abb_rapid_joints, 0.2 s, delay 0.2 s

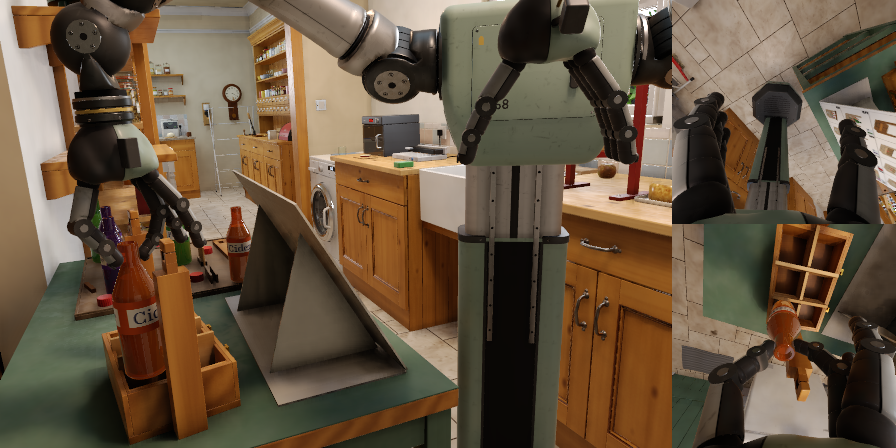R joints -41 136 16 83 -60 38 -32, 546 -502 1074, -2 2 -100, -85 52 2, 16, tips 0 -17 144, 23 79 145, 0 17 146, -23 79 144. L joints 128 4 -105 91 -77 37 -94, 484 -42 1176, 0 0 -100, 0 -100 0, 126, tips 0 76 145, 23 -74 147, 0 -74 147, -23 -74 147. Torso joints 780. Base. Camera 1036 -131 1227, -95 -23 -23, -22 97 -5
T_ROB_R: MoveAbsJ [-40.7,135.6,16.4,83.3,-59.7,37.5,-32.1], vmax, fine, tool0;
T_ROB_R: g_MoveTo 16.4;
T_ROB_R: Set_thumb [0.0,-17.4,144.4];
T_ROB_R: Set_index [23.0,78.6,145.0];
T_ROB_R: Set_middle [0.0,16.6,145.9];
T_ROB_R: Set_ring [-23.0,78.9,144.3];
T_ROB_L: MoveAbsJ [127.7,3.5,-105.0,90.5,-77.3,37.4,-93.8], vmax, fine, tool0;
T_ROB_L: g_MoveTo 126.1;
T_ROB_L: Set_thumb [0.0,75.8,144.9];
T_ROB_L: Set_index [23.0,-74.1,146.5];
T_ROB_L: Set_middle [0.0,-74.1,146.5];
T_ROB_L: Set_ring [-23.0,-74.1,146.5];
Set_torso [780.3];
Set_base [0.0,0.0,0.0];

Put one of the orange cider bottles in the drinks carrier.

T_ROB_R: MoveAbsJ [-42.7,134.8,16.8,83.8,-57.9,35.8,-31.1], vmax, fine, tool0;
T_ROB_R: g_MoveTo 1.4;
T_ROB_R: Set_thumb [0.0,-1.0,137.0];
T_ROB_R: Set_index [23.0,78.3,145.1];
T_ROB_R: Set_middle [0.0,-9.6,133.3];
T_ROB_R: Set_ring [-23.0,78.6,144.5];
T_ROB_L: MoveAbsJ [127.7,3.5,-105.0,90.4,-77.3,37.4,-93.8], vmax, fine, tool0;
